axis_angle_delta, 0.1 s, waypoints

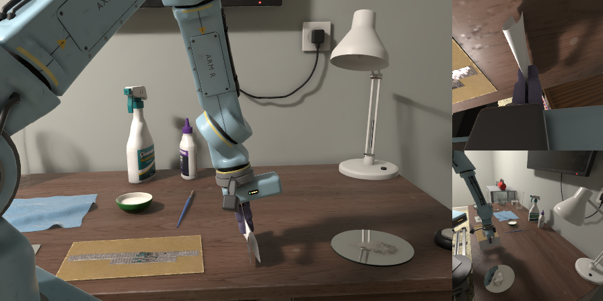R 542 -11 54, 13 -14 -98, 67 -72 19, 1. Camera -99 -473 399, 76 60 -24, 62 -79 -2

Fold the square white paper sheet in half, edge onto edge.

position: 0.1 -0.2 0.0; rotation: -0.75 -0.66 -0.01 9.8; gripper: 0.0
